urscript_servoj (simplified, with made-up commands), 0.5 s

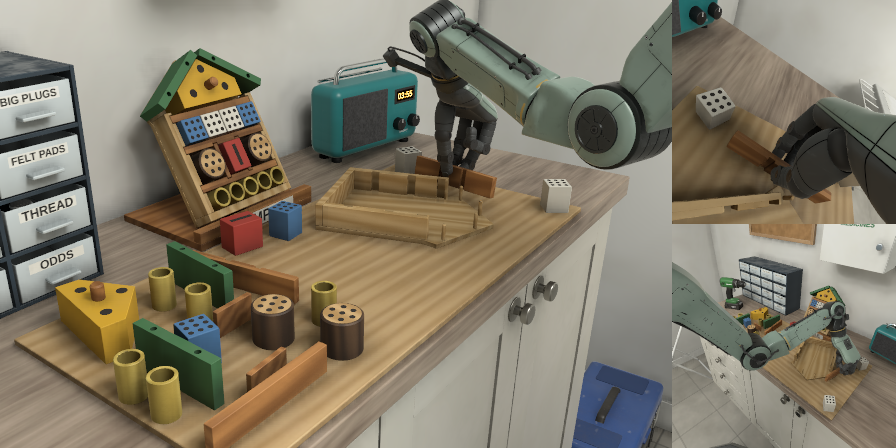R joints 14 26 82 -29 -103 74, 622 -226 64, 2 15 -99, -12 -98 -15, 6, tips 19 43 148, 30 68 150, 8 68 150, -14 49 74. Torso joints 780. Base. Camera 4 805 469, 60 -69 -40, -76 -65 0
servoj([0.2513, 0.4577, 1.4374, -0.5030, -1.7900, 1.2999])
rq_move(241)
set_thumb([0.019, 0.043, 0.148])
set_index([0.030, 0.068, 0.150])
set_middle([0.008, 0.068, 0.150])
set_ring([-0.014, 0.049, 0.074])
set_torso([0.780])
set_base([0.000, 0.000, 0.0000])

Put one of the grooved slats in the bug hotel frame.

servoj([0.2016, 0.4485, 1.6253, -0.4714, -1.8075, 0.9266])
rq_move(255)
set_thumb([0.022, 0.065, 0.140])
set_index([0.028, 0.056, 0.145])
set_middle([0.007, 0.057, 0.144])
set_ring([-0.014, 0.050, 0.068])
